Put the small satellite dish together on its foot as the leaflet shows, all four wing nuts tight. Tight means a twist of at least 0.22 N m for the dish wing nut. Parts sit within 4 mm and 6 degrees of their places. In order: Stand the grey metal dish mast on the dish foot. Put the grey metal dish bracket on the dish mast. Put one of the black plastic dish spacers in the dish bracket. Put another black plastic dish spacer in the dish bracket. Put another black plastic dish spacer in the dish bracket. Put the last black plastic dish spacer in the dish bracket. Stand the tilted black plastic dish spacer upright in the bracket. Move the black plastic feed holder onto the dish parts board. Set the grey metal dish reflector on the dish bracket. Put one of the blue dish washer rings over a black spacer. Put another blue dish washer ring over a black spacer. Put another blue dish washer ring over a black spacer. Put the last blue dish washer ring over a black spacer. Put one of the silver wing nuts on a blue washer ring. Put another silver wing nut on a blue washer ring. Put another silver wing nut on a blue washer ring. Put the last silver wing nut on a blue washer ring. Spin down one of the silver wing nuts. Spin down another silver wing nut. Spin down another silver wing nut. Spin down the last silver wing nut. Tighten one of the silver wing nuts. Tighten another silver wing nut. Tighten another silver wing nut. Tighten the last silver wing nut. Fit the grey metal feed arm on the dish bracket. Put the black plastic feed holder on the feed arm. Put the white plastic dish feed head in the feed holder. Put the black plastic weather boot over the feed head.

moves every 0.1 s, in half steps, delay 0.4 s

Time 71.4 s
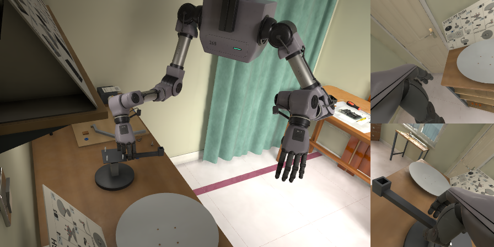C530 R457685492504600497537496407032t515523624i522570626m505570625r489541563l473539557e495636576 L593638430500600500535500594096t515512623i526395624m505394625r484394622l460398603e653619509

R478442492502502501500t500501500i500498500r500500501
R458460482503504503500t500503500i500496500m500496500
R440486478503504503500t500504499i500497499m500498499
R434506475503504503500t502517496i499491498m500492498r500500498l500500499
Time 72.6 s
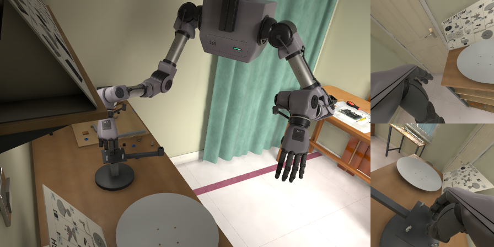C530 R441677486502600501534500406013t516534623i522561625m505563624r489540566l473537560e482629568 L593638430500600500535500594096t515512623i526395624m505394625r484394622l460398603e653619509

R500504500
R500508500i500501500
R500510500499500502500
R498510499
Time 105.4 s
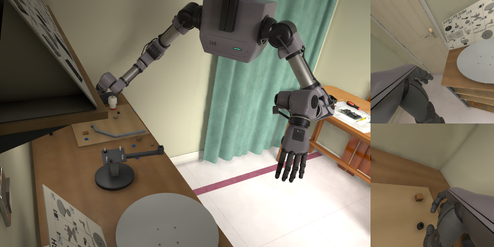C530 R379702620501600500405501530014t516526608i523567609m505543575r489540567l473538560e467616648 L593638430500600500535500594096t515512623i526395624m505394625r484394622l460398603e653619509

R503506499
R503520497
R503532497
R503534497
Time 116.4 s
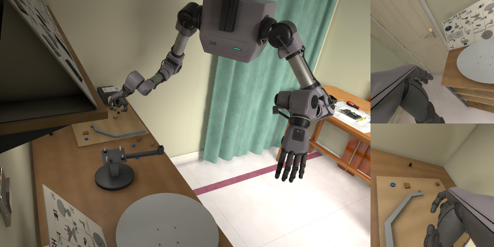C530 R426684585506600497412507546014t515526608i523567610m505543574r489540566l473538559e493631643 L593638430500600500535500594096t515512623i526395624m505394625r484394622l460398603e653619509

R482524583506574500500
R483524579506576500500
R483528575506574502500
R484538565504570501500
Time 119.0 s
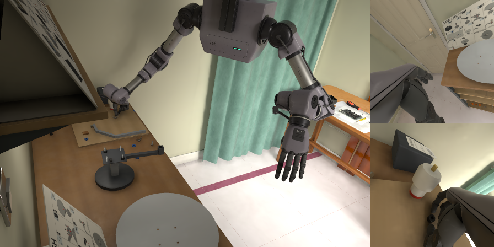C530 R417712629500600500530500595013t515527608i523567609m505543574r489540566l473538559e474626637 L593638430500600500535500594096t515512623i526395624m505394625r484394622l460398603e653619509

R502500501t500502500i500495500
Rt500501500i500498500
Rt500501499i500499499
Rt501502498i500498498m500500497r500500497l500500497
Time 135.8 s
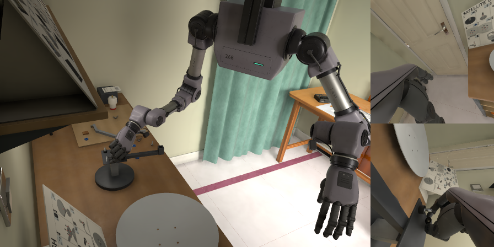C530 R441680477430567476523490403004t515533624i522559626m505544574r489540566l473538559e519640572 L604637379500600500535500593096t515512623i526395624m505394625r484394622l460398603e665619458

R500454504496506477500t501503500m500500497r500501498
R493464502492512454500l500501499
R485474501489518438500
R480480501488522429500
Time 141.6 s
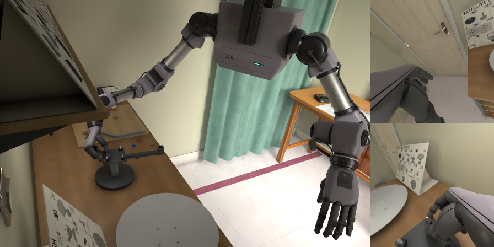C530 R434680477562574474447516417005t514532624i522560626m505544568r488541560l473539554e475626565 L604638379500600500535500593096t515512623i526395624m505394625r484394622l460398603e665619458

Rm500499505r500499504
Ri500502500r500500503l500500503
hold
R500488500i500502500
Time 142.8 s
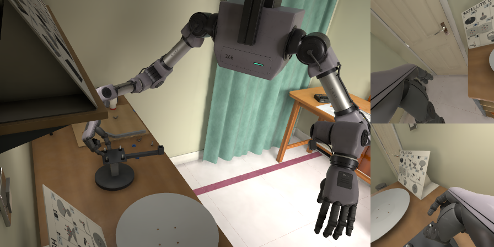C530 R434670477562574474447516417013t515527624i522567625m505543574r489540566l473538559e473624569 L604638379500600500536500593096t515512623i526395624m505394625r484394622l460398603e665619458

Rt500496501i500505501m500500503
Rt499485502i502517502m500503519
Rt500472501i502526501m500522540
Rt500467498i503532498m500548546
Rt500475497i502523497m500552530
Rt500486497m500538510
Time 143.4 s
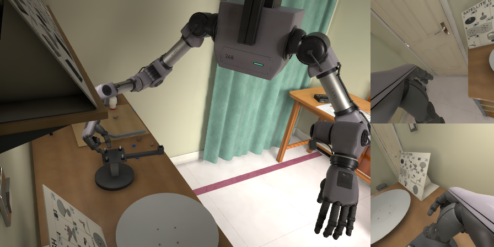C530 R434668477562574474447516417014t515526624i522567626m505543575r489540566l473538559e472623570 L604638379500600500535500593096t515512623i526395624m505394625r484394622l460398603e665619458

Rm500522501
Rm500511500
R499500502502502501500t500502501i500498501m500503500
R498500512511514500500
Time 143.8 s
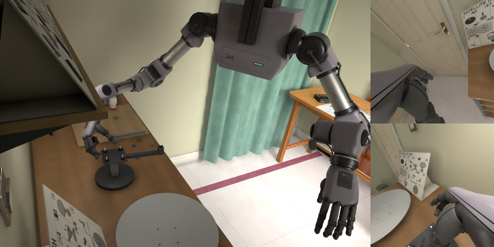C530 R434668477562574474447516417085t515493624i526602626m505584625r489540566l473538559e472623570 L604638379500600500535500593096t515512623i526395624m505394625r484394622l460398603e665619458

R495502524523528500500t500501501i500497501m500500499
R496502535535542503500t500503501i500496500m500497500
R493502540542552503500t500505501i500497500m500495500
R492504544544558504500t500507500i500499499
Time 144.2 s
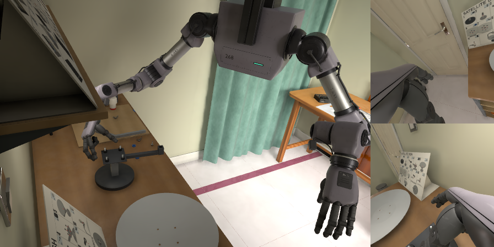C530 R434668477562574474446516417096t515488623i526605625m505605626r489540566l473538559e472623570 L604638379500600500535500593096t515512623i526395624m505394625r484394622l460398603e665619458

R493506547544558504500t500507500i500501498m500495500
R495510547542560503500i500499498m500493500
R495512547539560504500t500505500i500496498
R494514545538560506500t500506500i499493499m500493500
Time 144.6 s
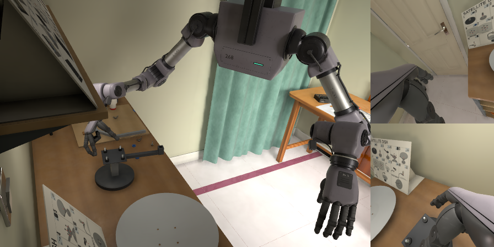C530 R433669484554581476426532441093t515492624i525597627m505602625r489540566l473538559e476625575 L604638379500600500536500593096t515512623i526395624m505394625r484394622l460398603e665619458

R491518546538562506500t500507500i499491500m500495500
R493522547536564507500t500508500i499490500m500493500
R492526550533566508500t500509500i499494500m500491500
R492530548530564511500t500511500i500495500m500489500
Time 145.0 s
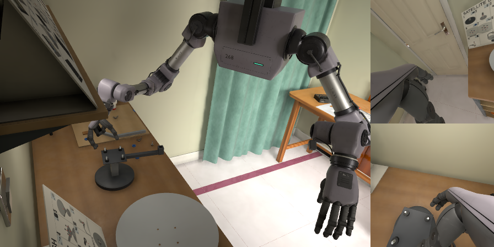C530 R431671494542588480409541490080t515499624i525594625m505594625r489540566l473538559e483630572 L604638379500600500535500593096t515512623i526395624m505394625r484394622l460398603e665619458

R492536548529564515500t500504500i500495500m500495500
R492546548523564519500t500503500i500495500m500495500
R492556550520566527500t500503500i500495500m500496500
R492566544517558530500t500503500i500499500m500497500
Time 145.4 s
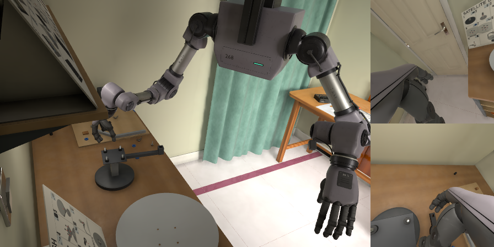C530 R429675505529595486416533543061t515509624i524583625m505586625r489540566l473538559e490635562 L604638379500600500535500593096t515512623i526395624m505394625r484394622l460398603e665620458

R494572532512548530500t500499500i500499500
R496566516505530521500t500501500i500499500
R498554506503512510500t500504500i500498500m500498500
R499532502t500501500i500499500m500499500
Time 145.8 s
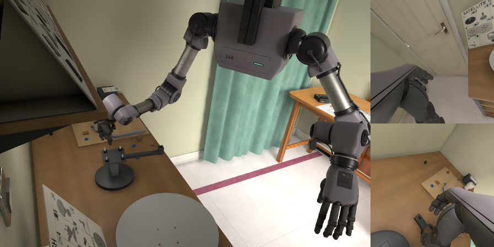C530 R426685516510599492444512582048t515515624i523578625m505578625r489540566l473538559e494637556 L604638379500600500535500593096t515512623i526395624m505394625r484394622l460398603e665619458

Rt500501500
Rm500501500
hold
R500502500
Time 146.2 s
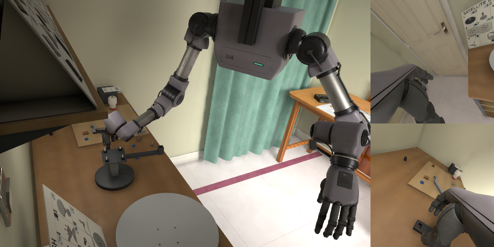C530 R425699520494600498465500594045t515517624i523576625m505576625r489540566l473538559e498638551 L604638379500600500535500593096t515512623i526395624m505394625r484394622l460398603e665620458

R496520499
R493540497
R493546497498502499500
R498542499
R500524500
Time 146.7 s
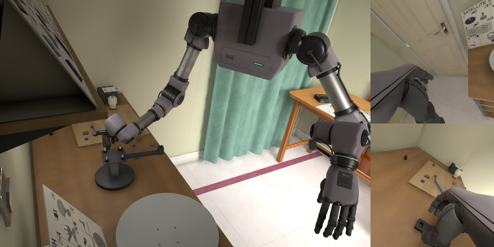C530 R425700520494600498464500593044t515518624i523576625m505576625r489540566l473538559e498638551 L604638379500600500535500593096t515512623i526395624m505394625r484394622l460398603e665619458

hold
R500502500
Rt500503500i500497500m500497500
Rt500505500i500495500m500495500
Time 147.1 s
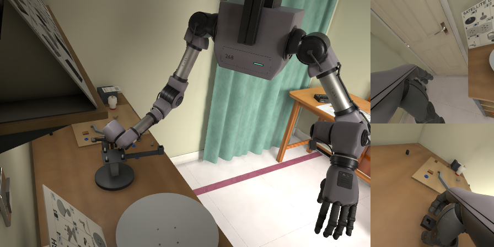C530 R423709520494600497465500594044t515518624i523576625m505576625r489540566l473538559e497638546 L604638379500600500535500593096t515512623i526395624m505394625r484394622l460398603e665619458

hold
Rt500504500i500495500m500495500
Rt500504500i500495500m500496500
Rt500504500i500495500m500496500
Rt500504500i500495500m500496500
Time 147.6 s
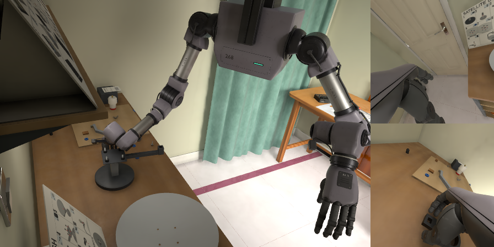C530 R423710520494600497465500594039t515520624i523573625m505574625r489540566l473538559e497637546 L604638379500600500535500593096t515512623i526395624m505394625r484394622l460398603e665619458

Rt500504500i500495500m500496500
Rt500504500i500495500m500496500
Rt500505500i500497500m500496501
Rt500499500i500500499m500496501
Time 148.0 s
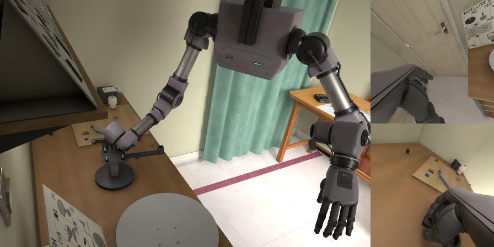C530 R423710520494600497465500594029t515525624i522567625m505569625r489540566l473538559e497637546 L604638379500600500535500593096t515512623i526395624m505394625r484394622l460398603e665619458

Rt500502499i500498499m500501500
Rt501515496i499491498m500495498r500500499l500500499
Rt503531488i499484495m500488494r500500497l500500498
Rt505541481i498479492m500482491l500500497
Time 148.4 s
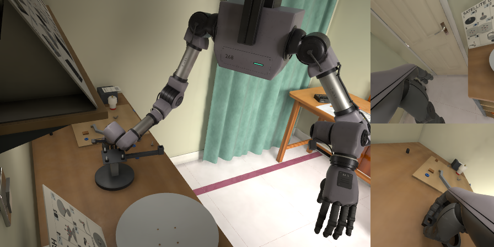C530 R423710520494600497465500594022t515528625i522564626m505565625r489540566l473538559e497637546 L604638379500600500535500593096t515512623i526395624m505394625r484394622l460398603e665619458

R502488501t505539481i498479491r500500497
R504462506500498500500i498478491m500482491r500500497l500500498
R500446530500490500500t506538482l500500498
R492450572500478500500r500500497l500500498
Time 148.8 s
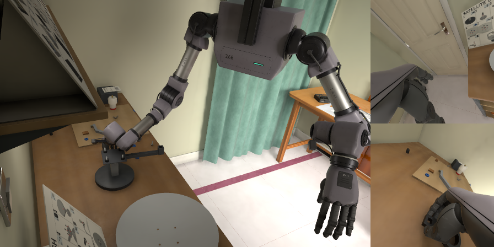C530 R423710520494600497465500594018t515530624i522563625m505564625r489540564l473538558e497637546 L604638379500600500535500593096t515512623i526395624m505394625r484394622l460398603e665619458

R489466609500470500500
R490482624500466500500r500501497l500501498
R489488626500466500500
R486492627502468501500
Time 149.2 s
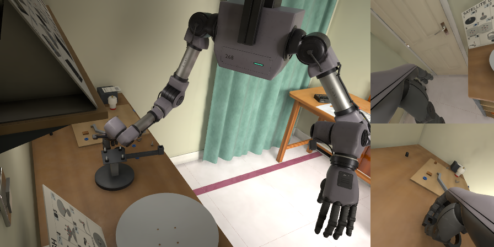C530 R424702524494600497460501592018t514530624i522563625m505564625r489540560l473538555e498638559 L604637379500600500536500593096t515512623i526395624m505394625r484394622l460398603e665619458

R485496625501470503500t507538482r500501499l500501498
R489498626500468500500
R494502624500468500500
R496508614500468500500r500501499l500501499
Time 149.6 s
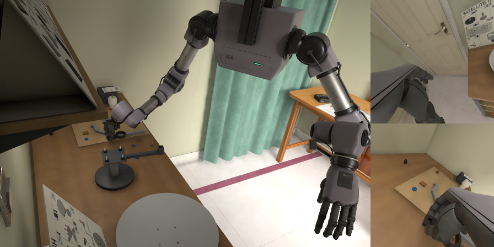C530 R422698551494600496439500579018t514530624i522562625m505564625r488541557l473539553e496628593 L604638379500600500536500593096t515512623i526395624m505394625r484394622l460398603e665619458

R498522591499472497500
R496536552498484499500
R497536520500494500500
R501520503
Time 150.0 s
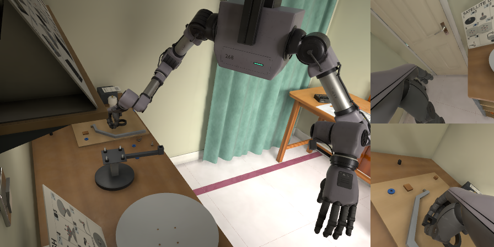C530 R420698574495600495424499565018t515530624i522563625m505563625r488542557l472539551e492611612 L604638380500600500536500593096t515512623i526395624m505394625r484394622l460398603e665619458

R499506502500500500500
R499500502
hold
R501502498
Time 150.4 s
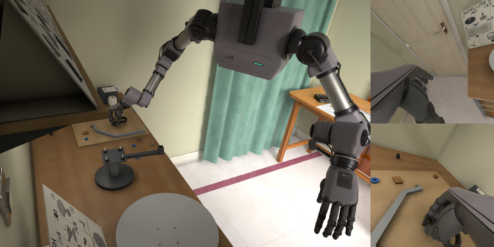C530 R420705587497600494416500554018t515530624i522563625m505563625r488543556l472540550e492606617 L604637379500600500535500593096t515512623i526395624m505394625r484394622l460398603e665619458

R500506500
R501510503
R501508503
R500508500
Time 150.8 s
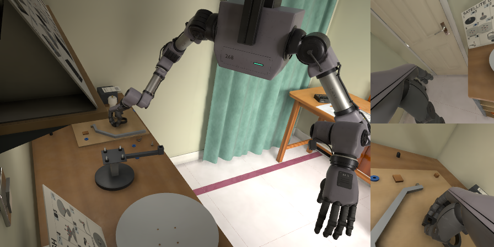C530 R420705587497600494416500554018t515530624i522563625m505563624r488543556l472540550e493606617 L604638379500600500535500593096t515512623i526395624m505394625r484394622l460398603e665619458

R499508497
R501506498
R500502500
hold
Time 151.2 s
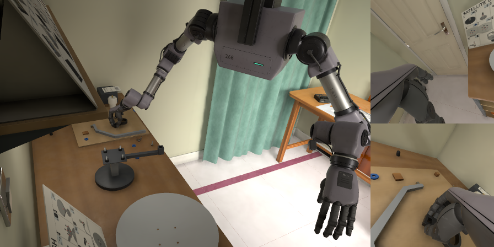C530 R420707588497600494416500554018t515530624i522563625m505563624r488543556l472540550e494607616 L604638379500600500535500593096t515512623i526395624m505394625r484394622l460398603e665619458

hold
Rt506534485i498480492m500484492
Rt503517495i499491497m500492497
Rt499500500i500501500m500500501
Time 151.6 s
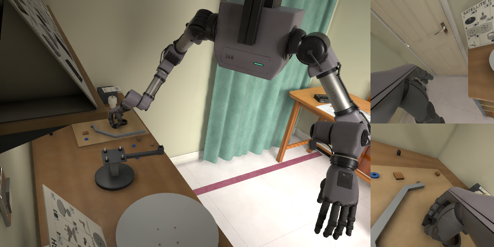C530 R420708588496600494416500554018t515530624i522563625m505563624r488543556l472540550e494609615 L604638379500600500535500593096t515512623i526395624m505394625r484394622l460398603e665619458

Rt499500500m500501500
Rt500500499i500501500
Rt500500499m500501500
Rt500499500i500502500m500502500
Rt500495500i501506500m500506500r500499502l500499501
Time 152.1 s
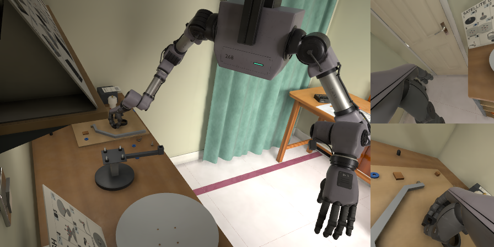C530 R420708588496600494416500554021t515528625i522564626m505564625r488543556l472540550e494609615 L604638379500600500535500593096t515512623i526395624m505394625r484394622l460398603e665619458

Rt500491500i501509500m500511500r500499505l500499504
Rt501490500i501510500m500516500r500499505l501498507
Rt500494500m500514500r500499506l500498506
Rt500498500m500511500r500499505l500499504
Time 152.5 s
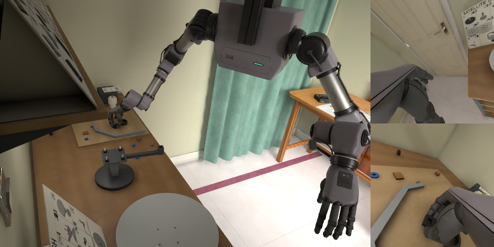C530 R420708588496600494416500554023t515527624i522565626m505565625r488543556l472540550e494609615 L604638379500600500535500593096t515512623i526395624m505394625r484394622l460398603e665619458

Rr500499504l500500502
R499484502m500502500l500500502
R499462502m500499500r500500501
R497452503m500494501r500500501
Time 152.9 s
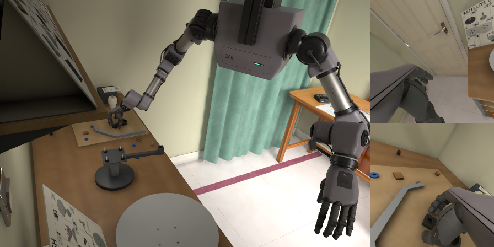C530 R420708588497600494416500554046t515517624i523576626m505580625r488541561l473538557e494609615 L604638379500600500535500593096t515512623i526395624m505394625r484394622l460398603e665619458

R499456502m500492501
R503472499m500493500
Rm500496500
hold
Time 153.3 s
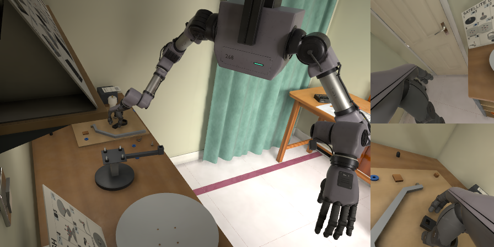C530 R420704588496600494416500554049t515517624i523577626m505585625r489540565l473538559e492604618 L604637379500600500536500593096t515512623i526395624m505394625r484394622l460398603e665619458

hold
hold
hold
Lr501513501l501503502
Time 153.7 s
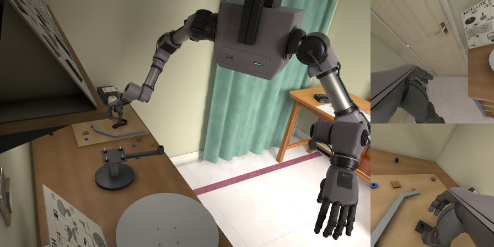C530 R420698588496600494416500554045t515517624i523577626m505577625r489540566l473538559e487596621 L604638379500600500536500593096t515512623i526395624m505394625r484394622l460398603e665619458

Lr503539494l505524506
Lr505561468l511555493
Lr504551451l512560464
Lr501525453l507537452
Ll501509465
Ll500500488
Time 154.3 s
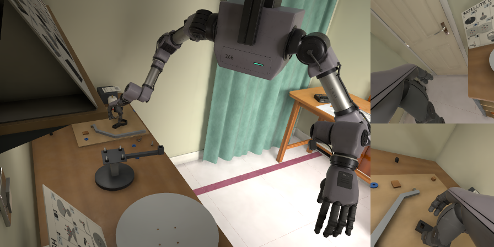C530 R420698588497600494416500554044t515517624i523577626m505576625r489540566l473538559e487596621 L604638379500600500535500593096t515512623i526395624m505394625r486422620l464414609e665619458

Ri500499500m500499500 Lt500499500i500501500m500501500r500500497l500499496
R496500475497498497500t500502500i500498500m500498500 L487516500504490506500t500496501i500504501m500504500
R490500441494494493500t500499500i500499500m500499500 L468538501512476513500t500495501i500505501m500506500
R483500408491490490500t500501500i500499500m500499500 L444562500520462520500t500493501i499507501m500508500
